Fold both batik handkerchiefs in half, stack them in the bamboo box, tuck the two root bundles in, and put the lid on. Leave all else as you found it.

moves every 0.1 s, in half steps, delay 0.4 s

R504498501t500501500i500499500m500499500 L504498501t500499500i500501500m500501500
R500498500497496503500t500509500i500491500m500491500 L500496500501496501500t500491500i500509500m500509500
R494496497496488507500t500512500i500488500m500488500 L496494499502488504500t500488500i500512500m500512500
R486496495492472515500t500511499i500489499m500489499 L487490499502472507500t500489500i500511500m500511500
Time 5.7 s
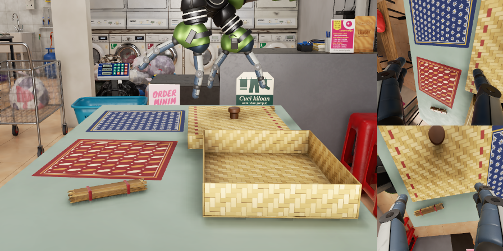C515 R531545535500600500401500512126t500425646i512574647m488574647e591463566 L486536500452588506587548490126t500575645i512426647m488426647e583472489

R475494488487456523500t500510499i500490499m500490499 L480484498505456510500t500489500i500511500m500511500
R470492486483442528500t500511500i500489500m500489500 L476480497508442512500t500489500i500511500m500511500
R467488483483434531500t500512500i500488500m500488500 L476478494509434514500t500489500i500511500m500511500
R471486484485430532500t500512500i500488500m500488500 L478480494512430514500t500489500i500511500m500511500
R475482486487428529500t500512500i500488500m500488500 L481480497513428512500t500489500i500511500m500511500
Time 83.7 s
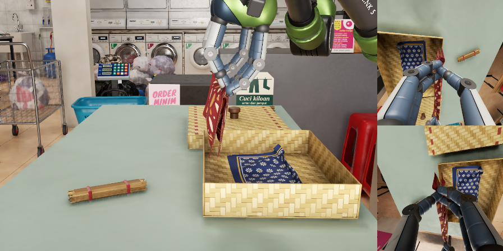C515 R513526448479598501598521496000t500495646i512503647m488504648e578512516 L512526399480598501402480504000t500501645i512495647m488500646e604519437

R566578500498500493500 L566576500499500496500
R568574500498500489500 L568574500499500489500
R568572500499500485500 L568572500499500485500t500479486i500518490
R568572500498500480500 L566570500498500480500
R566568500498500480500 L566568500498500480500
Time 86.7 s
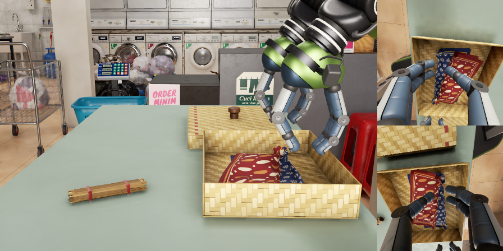C515 R544546447500600500600500496021t500480645i512519646m488519646e588518524 L542546398500600500400500504021t500519645i512482647m488481647e622525446

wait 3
R499498504 L499500502
hold
hold
R501500503 L501498504
hold
hold
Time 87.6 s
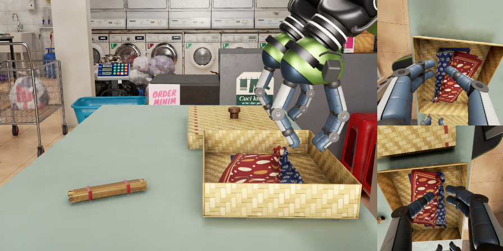C515 R544546447500600500600500496021t500480645i512519646m488519646e588518524 L542546398500600500400500504021t500519645i512482647m488481647e622525446

hold
B500500498
B499501492
B498501484
B496502475
B495503467
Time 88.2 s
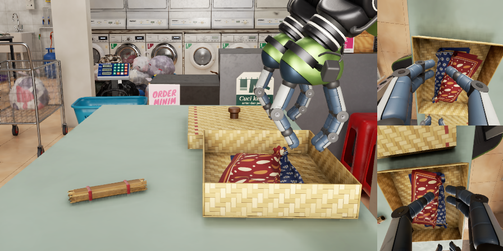C515 R544546447500600500600500496021t500480645i512519646m488519646e588518524 L542546399500600500400500504021t500519645i512482647m488481647e622525446

B494504459
B493504451
B493505444
B492506438
B491506432
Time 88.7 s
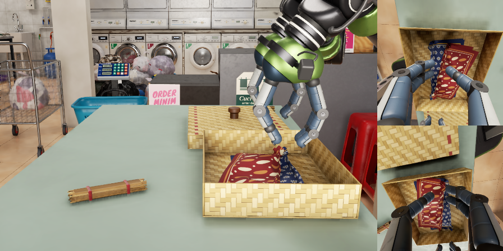C515 R540546455500600500599500487021t500480645i512519646m488519646e591518528 L534546407500600500401500513021t500519645i512482647m488481647e617525447

B490506428
B490507424
B489507421
B489507419
B489508418
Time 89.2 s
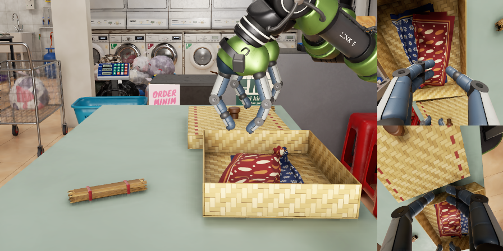C515 R533546480500600500592500462021t500480645i512519646m488519646e601518537 L515546435500600500408500538021t500519645i512482647m488481647e607525452

B489508417
B489507418
B490507421
B490507423
B490507426
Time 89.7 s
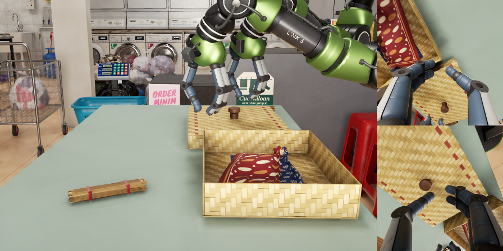C515 R534546511500600500577500436021t500480645i512519646m488519646e616518545 L503546474500600500423500564021t500519645i512482647m488481647e596525462

L502498499 B490506431
B491506437
B492505442
B493504448
B494504456
